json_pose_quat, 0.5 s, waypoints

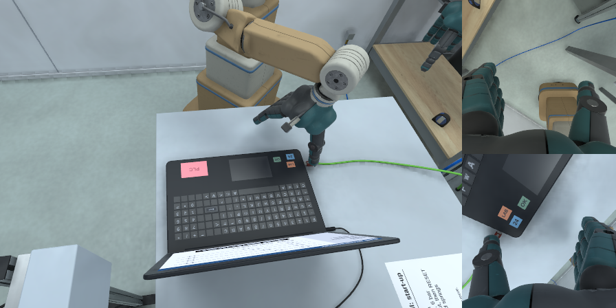R 447 -418 55, -19 4 -98, -96 19 19, 156, tips 0 -97 180, 43 93 184, 14 93 184, -14 93 184, -43 93 184. L 679 242 69, 0 0 -100, 0 -100 0, 156, tips 0 97 180, 43 -93 183, 14 -93 183, -14 -93 183, -43 -93 183. Camera 550 -897 648, -28 45 -85, 80 60 6
{"right": {"position": [0.447, -0.418, 0.055], "rotation": [0.062, 0.632, -0.769, -0.074], "gripper": 0.156, "thumb": [0.000, -0.097, 0.180], "index": [0.043, 0.093, 0.184], "middle": [0.014, 0.093, 0.184], "ring": [-0.014, 0.093, 0.184], "little": [-0.043, 0.093, 0.184]}, "left": {"position": [0.679, 0.242, 0.069], "rotation": [0.001, -1.000, 0.000, 0.002], "gripper": 0.156, "thumb": [0.000, 0.097, 0.180], "index": [0.043, -0.093, 0.183], "middle": [0.014, -0.093, 0.183], "ring": [-0.014, -0.093, 0.183], "little": [-0.043, -0.093, 0.183]}}

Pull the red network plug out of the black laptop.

{"right": {"position": [0.417, -0.385, 0.055], "rotation": [0.064, 0.632, -0.768, -0.078], "thumb": [0.000, -0.095, 0.181]}}
